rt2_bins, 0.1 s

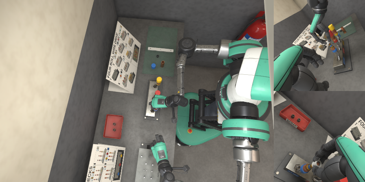R 458 99 186, 5 -5 -100, 100 0 5, 8, tips 15 34 124, 24 55 125, 5 59 125, -10 43 56, -22 42 51. L 419 305 209, 15 -38 -91, -31 86 -41, 40, tips 15 -19 124, 24 -74 126, 6 -74 125, -10 -40 66, -22 -39 60. Base. Camera 493 336 1281, 8 -28 -96, -99 -13 -5

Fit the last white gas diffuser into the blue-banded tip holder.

0 128 128 127 128 128 128 255 128 128 128 128 128 128 128 128 128 128 128 128 128 128 128 128 128 128 128 128 128 148 128 128 128 128 128 128 128 128 128 128 128 128 128 128 128 128 128 128
